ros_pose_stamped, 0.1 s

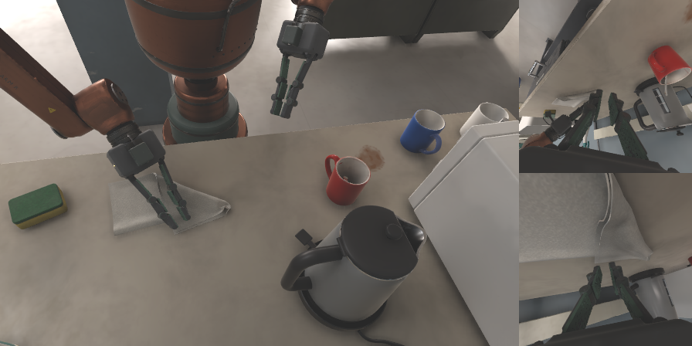R 391 -550 35, 74 -19 -64, 25 97 0, 20. L 455 -241 151, 15 -65 -74, 94 -14 31, 17. Camera 675 -750 643, -27 53 -81, 84 54 8
right_pose: {position: {x: 0.3907, y: -0.5501, z: 0.0348}, orientation: {x: 0.113, y: 0.899, z: -0.053, w: 0.420}}
right_gripper: {position: 0.0195}
left_pose: {position: {x: 0.4551, y: -0.2407, z: 0.1509}, orientation: {x: 0.739, y: 0.570, z: -0.151, w: 0.325}}
left_gripper: {position: 0.0170}

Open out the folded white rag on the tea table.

right_pose: {position: {x: 0.3900, y: -0.5501, z: 0.0274}, orientation: {x: 0.113, y: 0.899, z: -0.054, w: 0.420}}
right_gripper: {position: 0.0190}
left_pose: {position: {x: 0.4551, y: -0.2409, z: 0.1508}, orientation: {x: 0.739, y: 0.570, z: -0.151, w: 0.326}}
